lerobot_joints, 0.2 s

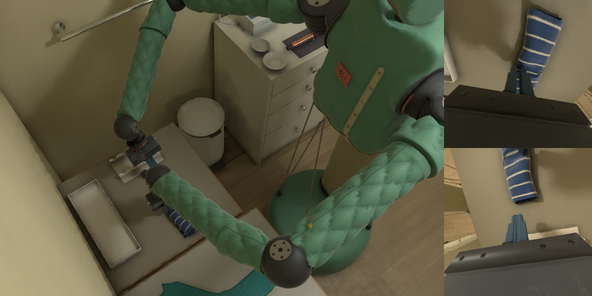R joints 63 60 -87 102 98 -65 -53, 686 -303 859, -16 41 -90, 98 1 -18, 0. L joints 81 9 -111 86 82 -67 -9, 723 -161 837, 0 0 -100, -100 0 0, 7. Torso joints 794. Base. Camera 908 455 2224, -29 -44 -85, -84 55 0
{"right_j1.pos": 63.5, "right_j2.pos": 59.5, "right_j3.pos": -87.1, "right_j4.pos": 101.5, "right_j5.pos": 98.4, "right_j6.pos": -65.1, "right_j7.pos": -53.4, "right_grip.pos": 0, "left_j1.pos": 81.3, "left_j2.pos": 8.6, "left_j3.pos": -110.9, "left_j4.pos": 86.2, "left_j5.pos": 81.8, "left_j6.pos": -67.4, "left_j7.pos": -8.9, "left_grip.pos": 7, "t1.pos": 794.5, "forward.pos": 0.0, "left.pos": 0.0, "turn_left.pos": 0.0}

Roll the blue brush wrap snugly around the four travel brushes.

{"right_j1.pos": 63.5, "right_j2.pos": 59.6, "right_j3.pos": -87.1, "right_j4.pos": 101.5, "right_j5.pos": 98.4, "right_j6.pos": -65.1, "right_j7.pos": -53.4, "right_grip.pos": 4, "left_j1.pos": 81.8, "left_j2.pos": 9.0, "left_j3.pos": -110.6, "left_j4.pos": 87.5, "left_j5.pos": 81.8, "left_j6.pos": -68.0, "left_j7.pos": -8.0, "left_grip.pos": 8, "t1.pos": 794.5, "forward.pos": 0.0, "left.pos": 0.1, "turn_left.pos": 0.0}
